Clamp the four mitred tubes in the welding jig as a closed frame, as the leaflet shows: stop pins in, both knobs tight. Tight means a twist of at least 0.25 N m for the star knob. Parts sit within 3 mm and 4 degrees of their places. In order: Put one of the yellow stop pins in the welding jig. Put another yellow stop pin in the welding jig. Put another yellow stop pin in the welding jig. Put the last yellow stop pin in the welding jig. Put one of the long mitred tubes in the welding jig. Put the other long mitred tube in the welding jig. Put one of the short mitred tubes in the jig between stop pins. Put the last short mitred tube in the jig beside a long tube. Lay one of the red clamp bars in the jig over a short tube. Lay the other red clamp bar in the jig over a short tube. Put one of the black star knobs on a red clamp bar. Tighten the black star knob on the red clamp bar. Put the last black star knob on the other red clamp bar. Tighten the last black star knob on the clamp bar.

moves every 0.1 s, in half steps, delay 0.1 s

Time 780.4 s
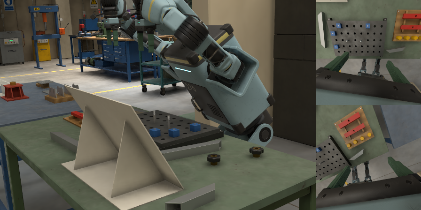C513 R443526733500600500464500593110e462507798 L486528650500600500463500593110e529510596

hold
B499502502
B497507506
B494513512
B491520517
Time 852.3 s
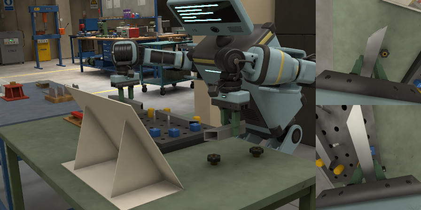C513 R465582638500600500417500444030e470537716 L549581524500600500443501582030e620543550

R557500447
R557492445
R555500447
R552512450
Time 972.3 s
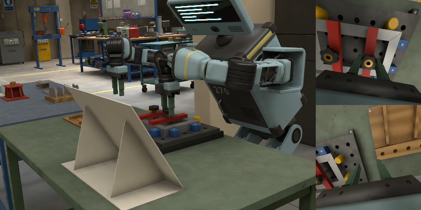C513 R452578678500600500444500583046e468541751 L506588616500600500541500409038e566545570

L499506496500576500500
L500506498500558500500
L500506498500532500500
hold
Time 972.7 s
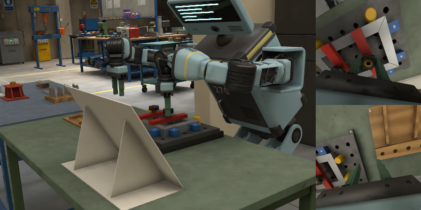C513 R452578678500600500444500583046e468541751 L506588616500600500492500400038e566546570

hold
L500504498
hold
L500502498
hold
L500500498
L500498498
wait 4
L500496498
hold
hold
L500500500500500500522
L502502500500496500500
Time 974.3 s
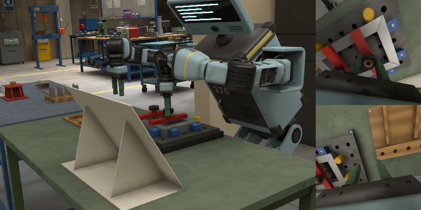C513 R452578678500600500444500583046e468541751 L506588616500600500490500400038e566546570

L502502500502472500500e504494497
L500500500502444500500
L500500500500418500500
L500500500500402500500e500494500
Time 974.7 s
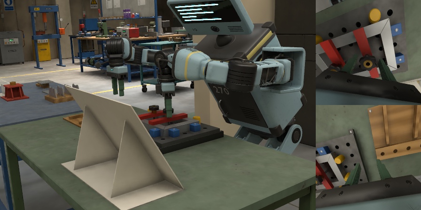C513 R452578678500600500444500583046e468541751 L506588616500600501512501401060e566545569

L500500500500396500500
L500500500500394500500
L502500500500394500500e502490500
L502500500500396498500
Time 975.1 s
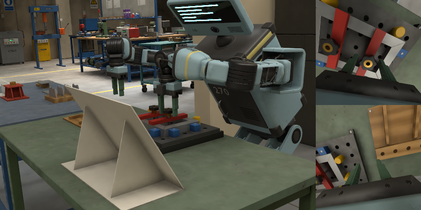C513 R452578678500600500444500583046e468542751 L506588616500600501570501429060e567545569

L500498500500394498500
L500500500500394500500e502492500
L500500500500394500500
L500500500500394500500
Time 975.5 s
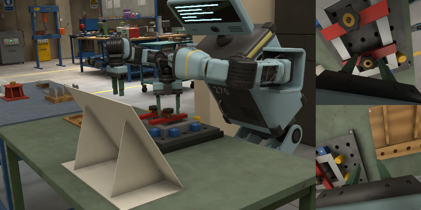C513 R452578678500600500444500583046e468541751 L506588616500600500600500510060e567543569

L500500500500396500500e502492500
L500500500500394500500
L500500500502394500500
L500502500502394500500e502490500
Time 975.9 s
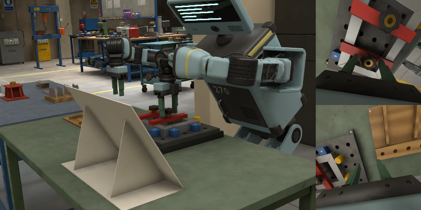C513 R452578678500600500444500583046e468541751 L506588616499600500563500578060e567541569

L500500500500394500500
L500500500500394498500
L500500500502396500500e500490500
L500500500500396500500
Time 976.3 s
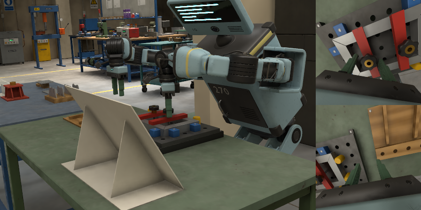C513 R452578678500600500444500583046e468541751 L506588616500600500488500599060e567540569

L500500500500394500500
L498498500500394500500e500490502
L500500500502394500500
L500500500502394500500e502486502
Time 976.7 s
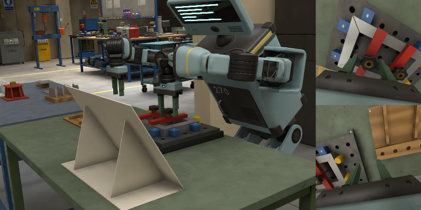C513 R452578678500600500444500583046e468541751 L506588616500600500421500561060e568537570

L500502500500394498500
L500498500500400500500
L500500500500416500500
L500502498500436500500e502488502
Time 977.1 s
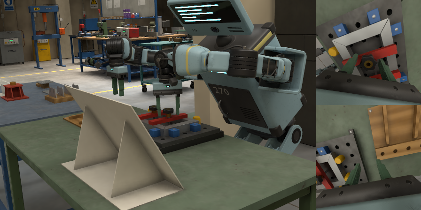C513 R452578678500600500444500583046e468542751 L506588616500600500401500488060e568535570

L500500500500464500500
L500498500500488500500
L500500500
L500500500500500500460
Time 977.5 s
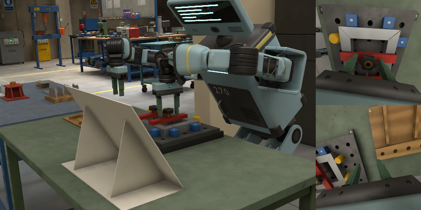C513 R452578678500600500444500583046e468542751 L506588616500600500409500459060e568533570

L500500500500500500460
L500500500500500500460
L500500500500500500461
L500500500500506500500
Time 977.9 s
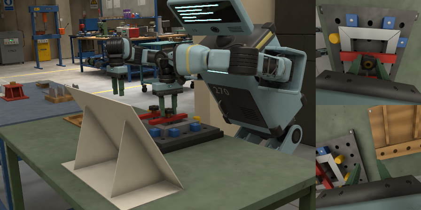C513 R452578678500600500444500583046e468542751 L506588616500600500409500458039e568533570

L500500500500530500500
L500502500500558500500
L500500500500582500500
L500500500500598500500e500508498
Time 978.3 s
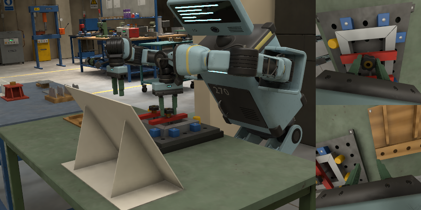C513 R452578678500600500444500583046e468542751 L506588616500600500402500479039e568535570

L502500502500604500500
L502500502500606500500
L502500502500606500500e500510498
L504500501500606502500
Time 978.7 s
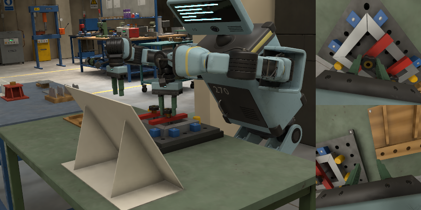C513 R452578678500600500444500583046e468541751 L506588616500600500410500543039e568537570

L504500499500606502500
L504500499500606502500e500508498
L504500499500606500500
L504500499500606500500
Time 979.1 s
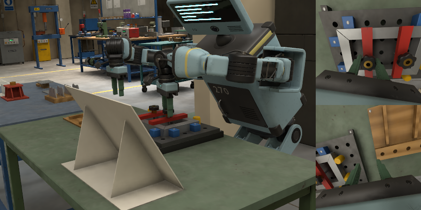C513 R452578678500600500444500583046e468541751 L506588616500600500477500597039e567539570

L506500499500606502500e503510495
L506500497500606502500
L506500497500606500500e502506498
L504500497500606500500
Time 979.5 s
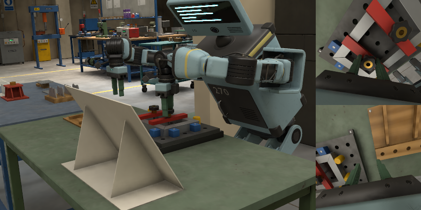C513 R452578678500600500444500583046e468542751 L506588617500600500553500585039e567541570

L503500495500606500500
L503500495500604500500e504502497
L503500495500606500500
L503500493500606500500
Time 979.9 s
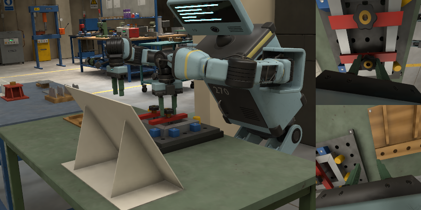C513 R452578678500600500444500583046e468541751 L506588617500600500598500521039e567543570

L501500494500606500500
L501500494500606502500e502504498
L501500494500604502500
L501500494500604502500
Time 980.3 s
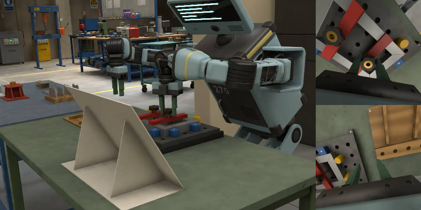C513 R452578678500600500444500583046e468541751 L506588617500600500583500445039e566544570

L499500494500606502500
L499500494500602502500e502502498
L499500494500586502500
L499500496500564500500
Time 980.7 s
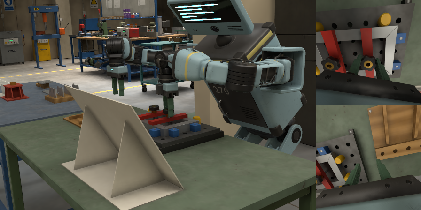C513 R452578678500600500444500583046e468541751 L506588616500600500520500402039e566546569

L499500496500534500500
hold
hold
L499500496500500502521
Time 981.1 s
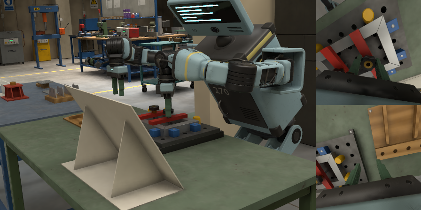C513 R452578678500600500444500583046e468542751 L506588616500600500490500400039e566546569

hold
L500498500
hold
L498500500500494500500
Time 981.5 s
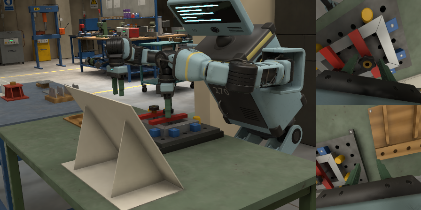C513 R452578678500600500444500583046e468542751 L506588616499600500490500401060e567546569

L500500500500470498500
L500500500502444498500e502494500
L500500500500420500500
L500500500500402500500
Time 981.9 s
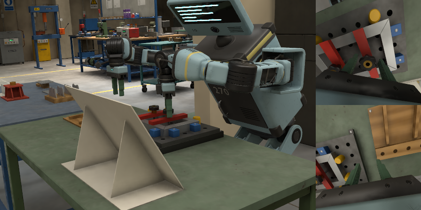C513 R452578678500600500444500583046e468541751 L506588616500600501512501401060e566546569

L500502500500396500500e500494500
L500500500500394500500
L500500500500394500500
L500500500500394500500e502492500
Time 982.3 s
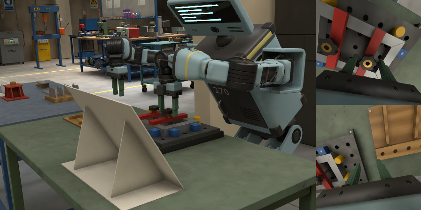C513 R452578678500600500444500583046e468542751 L506588616500600500577500436060e567545569

L500500500500394498500
L498498500502396500500
L500500500500396500500e502492500
L502500500500394500500
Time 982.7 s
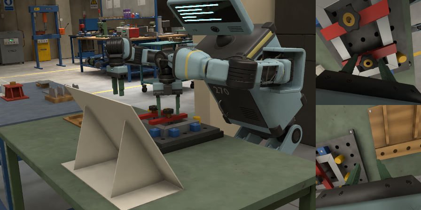C513 R452578678500600500444500583046e468541751 L506588616500600501600500510060e567544569

L500500502500394500500
L500502500502396498500e502490500
L500500500502396498500
L500498500500394500500
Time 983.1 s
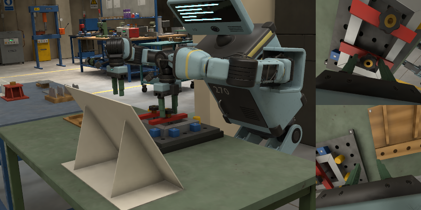C513 R452578678500600500444500583046e468541751 L506588616500600501563500578060e567541569

L500500500500394500500
L500500498500394500500e502488500
L500500498500396500500
L500498500500396500500
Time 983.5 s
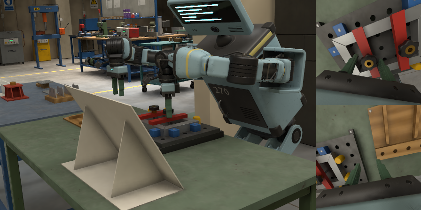C513 R452578678500600500444500583046e468542751 L506588616500600501498499600060e568540569

L500500500502394500500e500488502
L500500500502394500500
L500500500500394500500
L502502500500396498500e500492502
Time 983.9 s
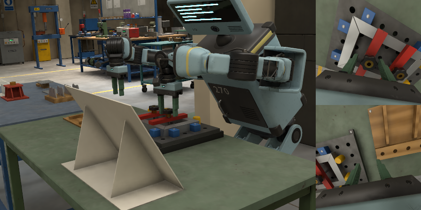C513 R452578678500600500444500583046e468541751 L506588616499600501421499561060e568537569

L500498500500396500500
L500498500500398500500e502486502
L500500500500414500500
L500502502500436500500
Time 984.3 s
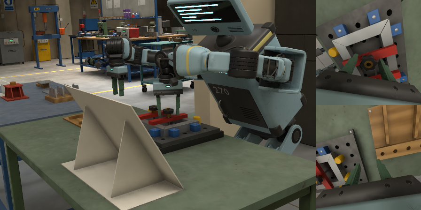C513 R452578678500600500444500583046e468541751 L506588616500600500400500497060e568535570

L500502502502464500500
hold
hold
L500500498500502500460
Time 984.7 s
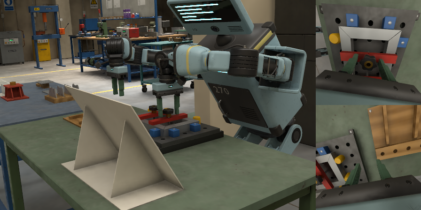C513 R452578678500600500444500583046e468541751 L506588616500600501409500458060e568535570

L500500498498500500460
L500500500498500500460
L500500502500500500460
L500500502500506500500
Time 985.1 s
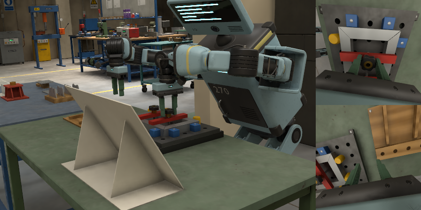C513 R452578678500600500444500583046e468541751 L506588616500600500409500458039e568535570

L500500502500530500500
L500500502500558500500e500502500
L500500502500582500500
L500500502500598500500
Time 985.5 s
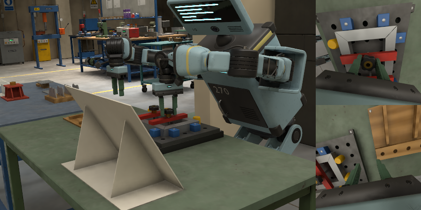C513 R452578678500600500444500583046e468541751 L506588616500600500402500479039e568535570

L503500504500606500500e500508498
L502500502500606500500
L504500501500606500500
L504500501500608500500
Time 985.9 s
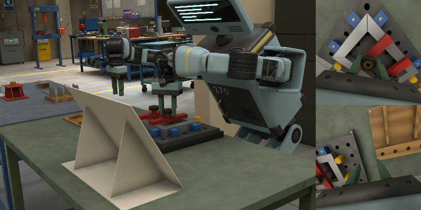C513 R452578678500600500444500583046e468541751 L506588616500600500414500551039e568537570

L504500501500608500500e502506498
L506498499500608502500
L506500499500608502500
L506500499500608502500
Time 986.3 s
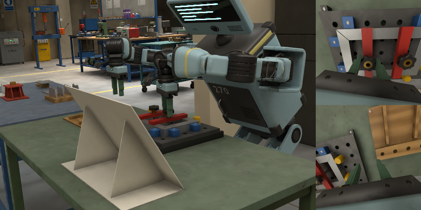C513 R452578678500600500444500583046e468541751 L505588616500600500476500597039e567539570

L507500497500608500500e505506495
L507500497500608500500
L507500495500606500500
L507498495500608500500e505504495
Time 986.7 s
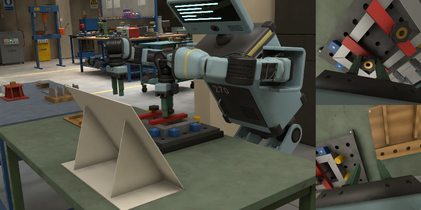C513 R452578678500600500444500583046e468541751 L505588617500600500553500585039e567541570

L505498495500608500500
L505498493500608500500
L505500493500606500500
L503500493500606500500e505504495
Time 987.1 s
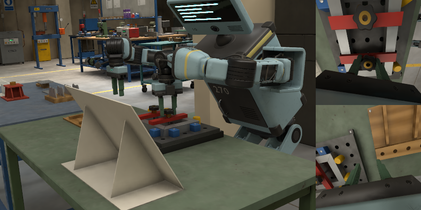C513 R452578678500600500444500583046e468541751 L506588617500600500598500521039e566543570

L502500491500606500500
L500500492500606500500
L500500492500606502500e502504498
L499500492500606502500
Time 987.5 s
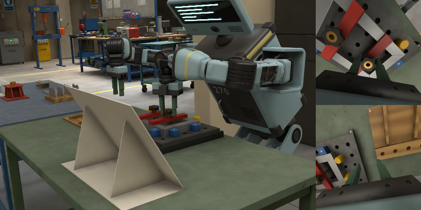C513 R452578678500600500444500583046e468541751 L506589617500600500589500454039e566545570

L499500492500606500500
L497500494500604502500e504504497
L497500494500586502500
L497500494500564500500
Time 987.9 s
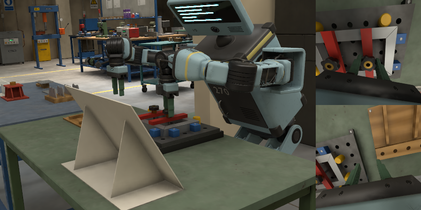C513 R452578678500600500444500583046e468541751 L507589617500600500521500402039e566546569

L497500496500536500500
hold
hold
L497500496500500500521
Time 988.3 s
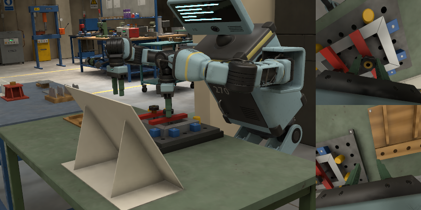C513 R452578678500600500444500583046e468541751 L507589616500600500490500400039e566546569

hold
hold
hold
L500500500500496500500
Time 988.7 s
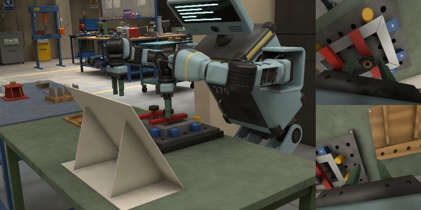C513 R452578678500600500444500583046e468541751 L506589616500600500490500400060e566546569

L500500500500472500500
L500500500500444500500
L500500500500418500500e504492497
L500500500500402500500
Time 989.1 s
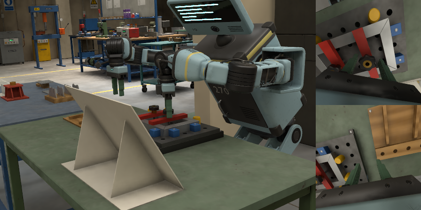C513 R452578678500600500444500583046e468541751 L506589616500600500511500401060e566546569

L500500500500396500500
L500498500500394500500e502494500
L500500500500394500500
L500500500500394500500e502492500
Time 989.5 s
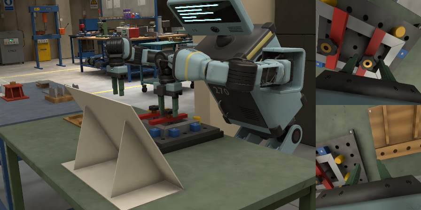C513 R452578678500600500444500583046e468541751 L506589616500600500577500436060e567545569

L500502500500394500500
L500498500500394500500
L500500502502394500500e502490500
L500500502502396500500
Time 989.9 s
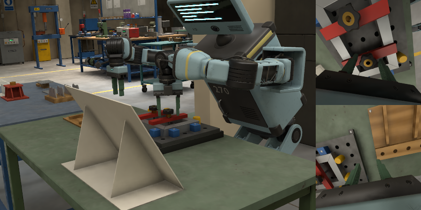C513 R452578678500600500444500583046e468541751 L506589616500600500599500510060e567544569

L500500500500396498500
L500500498500394498500e502492500
L500498498500394500500
L500498500500394500500
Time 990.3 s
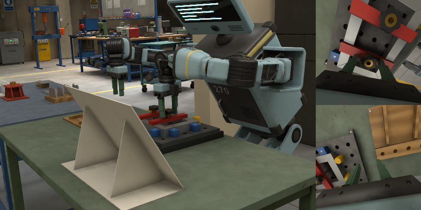C513 R452578678500600500444500583046e468541751 L506589616500600500563500578060e567542569

L500500500500396500500e502490500
L498500500500394500500
L500500500500394500500
L500500502502394500500e502488500
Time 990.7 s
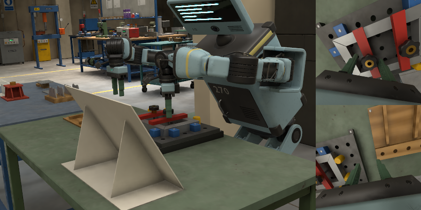C513 R452578678500600500444500583046e468541751 L506588616500600500489500599060e568540569

L500502502502396500500
L500500500500394500500
L500498500500396500500
L500500500500396500500e502486502
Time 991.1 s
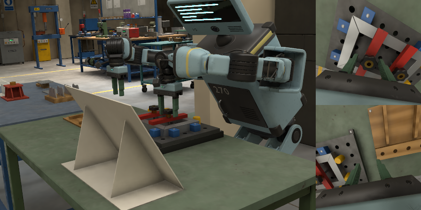C513 R452578678500600500444500583046e468541751 L506589616500600500421499561060e568538569

L500502500502394498500
L500500500502398500500
L500500500500414500500e502488502
L502500500500436500500
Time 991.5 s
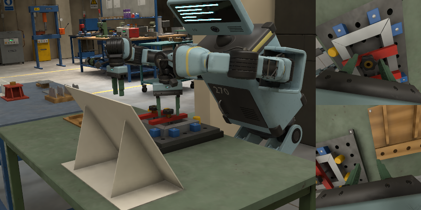C513 R452578678500600500444500583046e468541751 L506589616500600501401500488060e568536570

L500500502500464500500
hold
hold
L500500498500500500460
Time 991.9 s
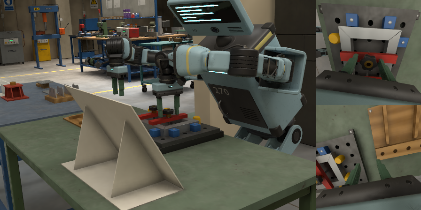C513 R452578678500600500444500583046e468542751 L506589616500600501409500458060e568535570

L500500498500500500460
L500500500500500500460
L500500500500500500460
L500500502500506500500
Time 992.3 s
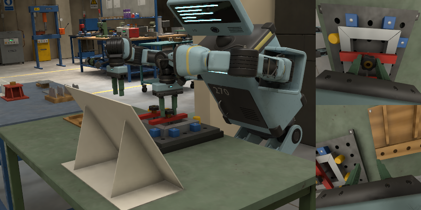C513 R452578678500600500444500583046e468542751 L506589616500600501409500458039e568535570

L500500500500530500500
L500500500500558500500
L502500500500582500500e500508498
L502500500500598500500
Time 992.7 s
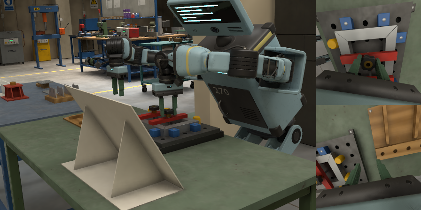C513 R452578678500600500444500583046e468542751 L506589616500600501404500472039e568536570

L502500500500604500500
L502500502500606500500e500508498
L502500502500606502500
L504500501500606502500
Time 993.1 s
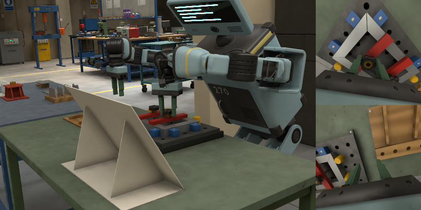C513 R452578678500600500444500583046e468541751 L506589616500600501415500552039e567538570

L504500499500606502500e500508498
L504500499500606502500
L504500499500606502500
L506500499500606502500e505506495
